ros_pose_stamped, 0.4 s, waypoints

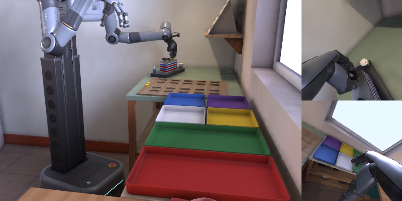R 453 -247 1161, 0 0 -100, 100 0 0, 96, tips 17 -13 122, 29 106 123, 6 107 125, -18 107 121. L 338 613 922, 0 0 -100, 10 -99 0, 23, tips 16 -27 123, 25 -68 125, 6 -66 124, -13 -40 63. Base. Camera 1195 -1297 1198, -46 85 -28, 88 47 0
right_pose: {position: {x: 0.4532, y: -0.2466, z: 1.1613}, orientation: {x: 0.707, y: 0.707, z: 0.000, w: 0.000}}
right_gripper: {position: 0.0960}
right_thumb: {thumb_x: 0.0168, thumb_y: -0.0126, thumb_z: 0.1220}
right_index: {index_x: 0.0291, index_y: 0.1060, index_z: 0.1235}
right_middle: {middle_x: 0.0056, middle_y: 0.1069, middle_z: 0.1246}
right_ring: {ring_x: -0.0180, ring_y: 0.1068, ring_z: 0.1211}
left_pose: {position: {x: 0.3382, y: 0.6129, z: 0.9218}, orientation: {x: -0.999, y: -0.052, z: 0.001, w: 0.002}}
left_gripper: {position: 0.0234}
left_thumb: {thumb_x: 0.0159, thumb_y: -0.0270, thumb_z: 0.1230}
left_index: {index_x: 0.0254, index_y: -0.0680, index_z: 0.1248}
left_middle: {middle_x: 0.0056, middle_y: -0.0657, middle_z: 0.1241}
left_ring: {ring_x: -0.0132, ring_y: -0.0404, ring_z: 0.0627}
base: {forward: 0.0000, left: 0.0000, turn_left: 0.000}

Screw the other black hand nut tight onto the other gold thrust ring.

right_pose: {position: {x: 0.4534, y: -0.2470, z: 1.1611}, orientation: {x: 0.707, y: 0.707, z: 0.000, w: 0.000}}
left_pose: {position: {x: 0.3380, y: 0.6121, z: 0.9226}, orientation: {x: -0.993, y: 0.118, z: 0.000, w: 0.003}}
left_gripper: {position: 0.0088}
left_thumb: {thumb_x: 0.0202, thumb_y: -0.0510, thumb_z: 0.1152}
left_index: {index_x: 0.0245, index_y: -0.0525, index_z: 0.1208}
left_middle: {middle_x: 0.0056, middle_y: -0.0531, middle_z: 0.1193}
left_ring: {ring_x: -0.0132, ring_y: -0.0414, ring_z: 0.0578}
base: {forward: 0.0001, left: 0.0000, turn_left: 0.000}
